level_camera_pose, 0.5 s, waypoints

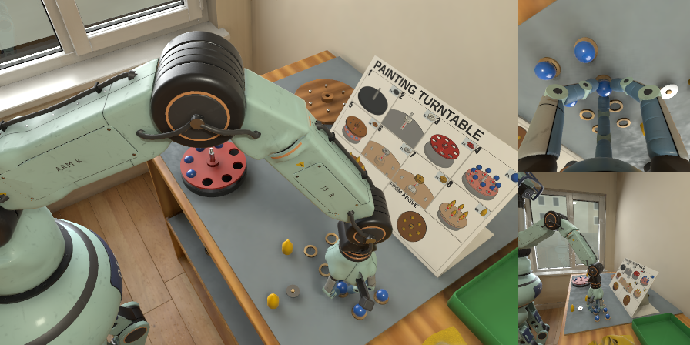R 165 810 385, 0 100 0, -93 0 37, 19, tips 0 -17 146, 15 10 147, -15 9 146. Base. Camera 844, -1 76 65, 100 1 0
R541703346500600500407500537019t500500500i500500500m500500500 B500500500

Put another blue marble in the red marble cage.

R541695346500600500407500537004t500508496i489492495m509495496
